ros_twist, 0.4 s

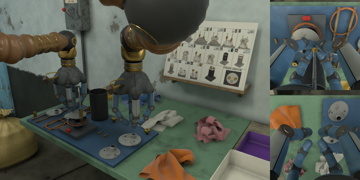R 509 -323 169, 0 0 -100, 70 71 0, 25, tips 0 -22 179, 23 0 178, 1 22 178, -23 0 178. L 520 29 130, 0 0 -100, -71 70 0, 9, tips 0 14 178, 14 -1 178, 0 -15 179, -15 0 179. Base. Camera -64 -776 540, 74 58 -33, 61 -79 0

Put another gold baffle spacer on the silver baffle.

right_twist: {linear: {x: 0.000, y: 0.000, z: 0.000}, angular: {x: 0.00, y: 0.00, z: 0.00}}
right_gripper: {position: 0.030}
right_thumb: {thumb_x: 0.000, thumb_y: -0.005, thumb_z: 0.000}
right_index: {index_x: 0.007, index_y: 0.000, index_z: 0.000}
right_middle: {middle_x: -0.002, middle_y: 0.007, middle_z: 0.000}
right_ring: {ring_x: -0.006, ring_y: 0.000, ring_z: 0.000}
left_twist: {linear: {x: 0.000, y: 0.000, z: 0.000}, angular: {x: 0.00, y: 0.00, z: 0.00}}
left_gripper: {position: 0.011}
left_thumb: {thumb_x: 0.000, thumb_y: 0.029, thumb_z: 0.016}
left_index: {index_x: 0.042, index_y: 0.002, index_z: 0.022}
left_middle: {middle_x: 0.002, middle_y: -0.044, middle_z: 0.023}
left_ring: {ring_x: -0.041, ring_y: -0.002, ring_z: 0.022}
cmd_vel: {linear: {x: 0.000, y: 0.000}, angular: {z: 0.000}}
